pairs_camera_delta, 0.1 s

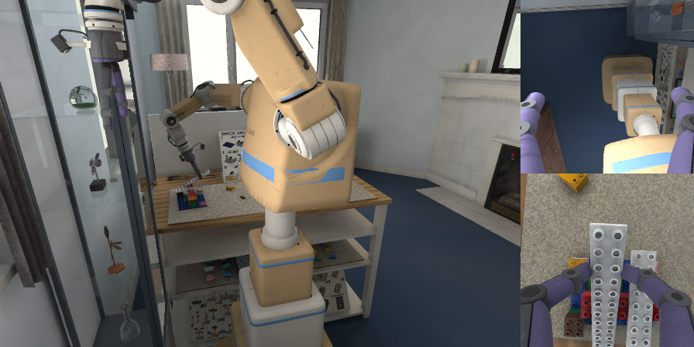R -289 10 1418, 36 82 44, 31 34 -89, 26, tips 0 -22 145, 0 20 146. L -277 -112 569, -4 94 34, -24 -34 91, 126, tips 0 75 146, 0 -74 147. Base. Camera 641, -1 -94 -35

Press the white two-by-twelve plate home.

R: position x=+0 y=-1 z=+0 grip=-15 thumb thumb_x=+0 thumb_y=+19 thumb_z=-7 index index_x=+0 index_y=-27 index_z=-11 | L: position x=+0 y=+0 z=+0 | base forward=+0 left=+0 turn_left=+0.0
